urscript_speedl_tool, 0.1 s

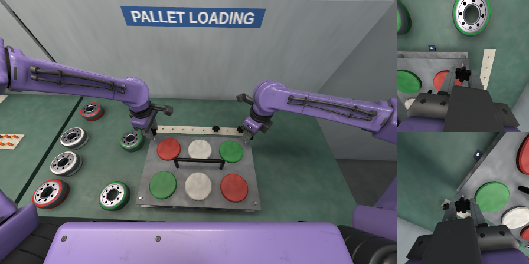R 198 512 314, 0 100 0, -69 0 -72, 34. L -183 511 329, 0 100 0, 21 1 98, 34. Base. Head 0 57. Camera 646, 0 84 54, 100 0 0

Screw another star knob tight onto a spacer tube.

speedl(in_tool([0.002, -0.002, 0.047, 0.00, 0.00, 0.00]), a=5) # right
rq_move(199) # right
speedl(in_tool([0.000, 0.001, 0.047, 0.00, 0.00, 0.00]), a=5) # left
rq_move(199) # left
set_base([0.000, 0.000, 0.00])
set_head([0.00, 0.00])
